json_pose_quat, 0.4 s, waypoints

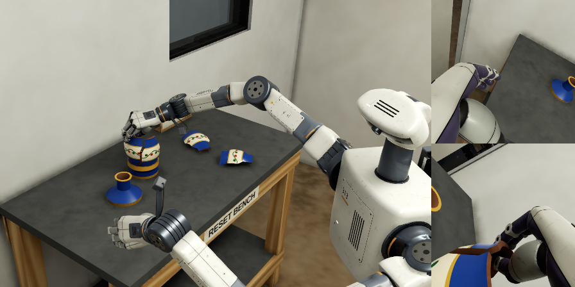R 640 -698 1009, 56 -24 -79, 80 40 44, 1, tips 16 37 124, 24 54 126, 7 53 125, -10 43 56, -22 42 50. L 644 -113 1089, -28 -77 -57, -96 23 17, 96, tips 15 17 121, 21 -111 122, 4 -112 122, -12 -111 119, -28 -109 99. Base. Camera 713 885 1879, -21 -85 -49, -97 22 4
{"right": {"position": [0.640, -0.698, 1.009], "rotation": [0.315, 0.543, 0.776, 0.064], "gripper": 0.001, "thumb": [0.016, 0.037, 0.124], "index": [0.024, 0.054, 0.126], "middle": [0.007, 0.053, 0.125], "ring": [-0.010, 0.043, 0.056], "little": [-0.022, 0.042, 0.050]}, "left": {"position": [0.644, -0.113, 1.089], "rotation": [0.406, 0.579, -0.670, 0.226], "gripper": 0.096, "thumb": [0.015, 0.017, 0.121], "index": [0.021, -0.111, 0.122], "middle": [0.004, -0.112, 0.122], "ring": [-0.012, -0.111, 0.119], "little": [-0.028, -0.109, 0.099]}, "base": [0.000, 0.000, 0.000]}

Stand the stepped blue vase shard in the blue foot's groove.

{"right": {"position": [0.638, -0.697, 1.008], "rotation": [0.322, 0.533, 0.779, 0.077], "gripper": 0.000, "thumb": [0.017, 0.051, 0.119], "index": [0.023, 0.046, 0.122], "middle": [0.005, 0.047, 0.122], "ring": [-0.010, 0.042, 0.056], "little": [-0.021, 0.040, 0.052]}, "left": {"rotation": [0.404, 0.582, -0.668, 0.226], "index": [0.020, -0.111, 0.122], "middle": [0.004, -0.112, 0.123], "ring": [-0.013, -0.111, 0.119], "little": [-0.028, -0.110, 0.099]}}
